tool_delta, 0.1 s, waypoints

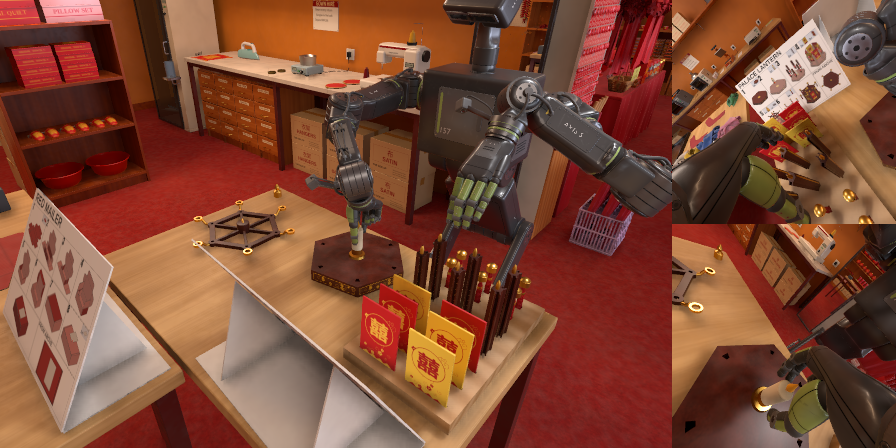R 53 552 908, 0 100 0, 27 0 96, 45, tips 15 17 124, 24 77 126, 6 77 125, -10 40 66, -21 39 60. L 258 387 731, 0 100 0, 68 0 73, 96, tips 15 12 123, 21 -106 124, 4 -106 125, -13 -107 122, -28 -104 102. Base. Camera 626, 0 50 87, 100 0 0

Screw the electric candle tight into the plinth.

R500499500500500500499t500501500i499498500m500499500r500500500l500500500 L500500500500500500500 B500500500
